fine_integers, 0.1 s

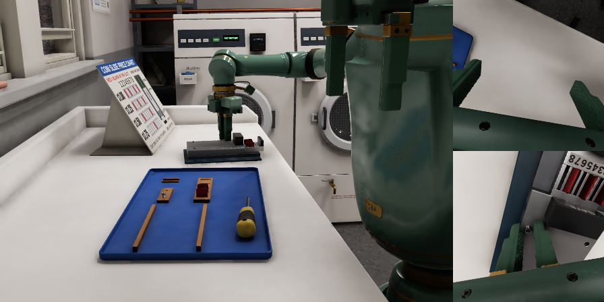R 318 -552 51, 0 0 -100, -39 92 1, 14. L 369 293 286, 0 0 -100, 0 100 0, 110. Base. Camera 646 770 355, -23 -94 -25, -97 25 -2
31839,-55213,5074,6291,-30748,-78,1426,36947,29285,28597,-29,31397,-2,11000,0,0,0

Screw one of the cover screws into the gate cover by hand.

31876,-55219,5132,13413,-28359,-69,1426,36967,29284,28600,-29,31393,-2,11000,0,0,0
